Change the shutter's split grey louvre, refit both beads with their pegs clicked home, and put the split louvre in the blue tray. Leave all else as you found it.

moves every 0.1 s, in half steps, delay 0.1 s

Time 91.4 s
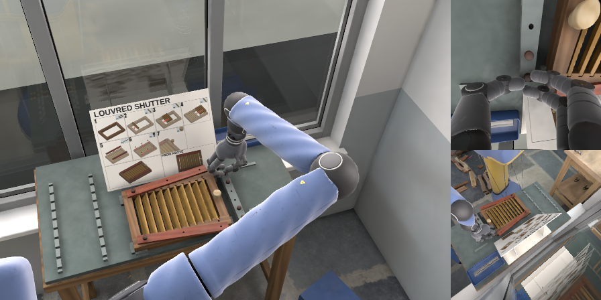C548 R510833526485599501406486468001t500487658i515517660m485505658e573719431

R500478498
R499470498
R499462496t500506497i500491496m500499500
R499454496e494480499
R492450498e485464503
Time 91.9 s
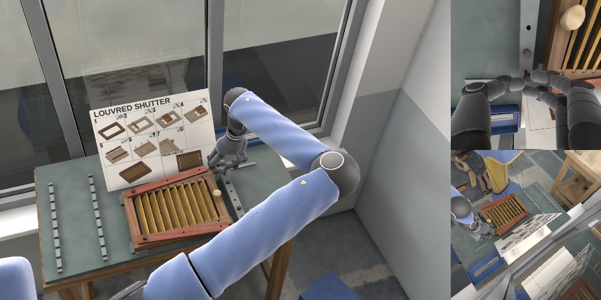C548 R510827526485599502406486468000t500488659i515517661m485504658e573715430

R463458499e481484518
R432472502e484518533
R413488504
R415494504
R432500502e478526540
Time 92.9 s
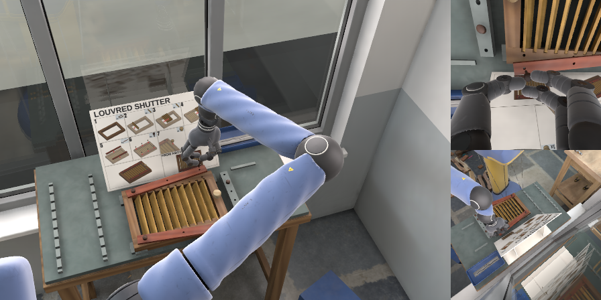C548 R487820528486599501406487468000t500488659i515517661m485503658e564712440

Re496490501
hold
hold
hold
R503502497
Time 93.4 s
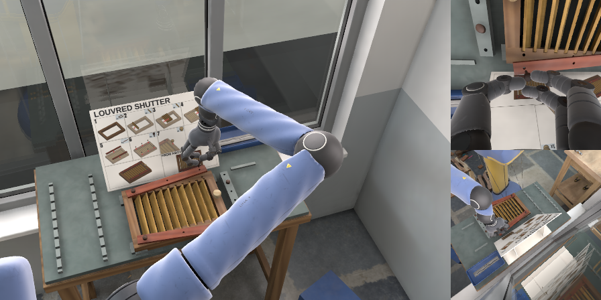C548 R487820528485599501406486468000t500488659i515517661m485503658e563710440

R503508495
R503510495
R501510496
R499508498
R499506498
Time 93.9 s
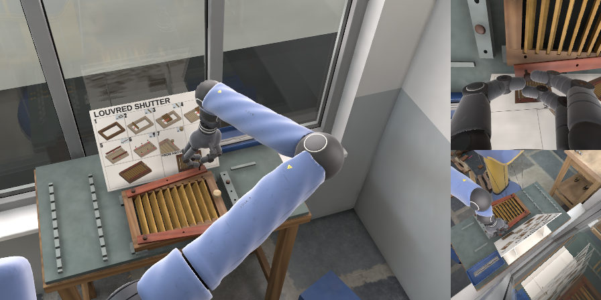C548 R488823528485599501406486468000t500488659i515517661m485503658e564712440

hold
R501500496
hold
R499498498
hold
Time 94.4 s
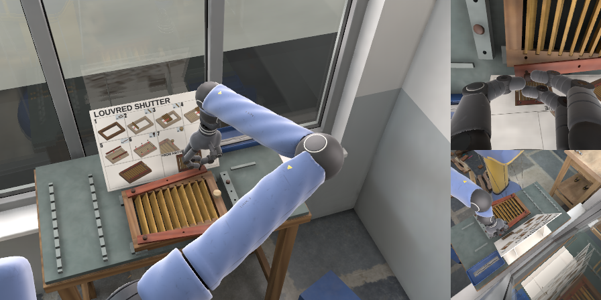C548 R488824528485599501406486468000t500488659i515517661m485503658e564712440

hold
R502496492
R505496489
R506496483
R507498477
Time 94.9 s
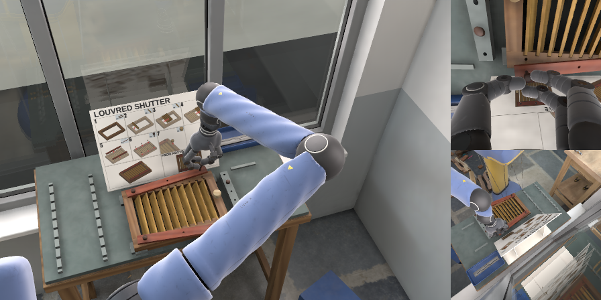C548 R489824526485599502406486468000t500488659i515517661m485503658e565712439

R508498473
R508498475t500506497i500489495
R507496481
R505496487
R502496492
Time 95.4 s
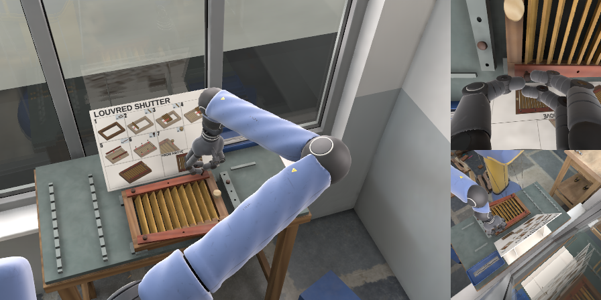C548 R490824521485599502406486468000t500487660i515517661m485503658e567709435

hold
hold
hold
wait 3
R499500496
R499502498
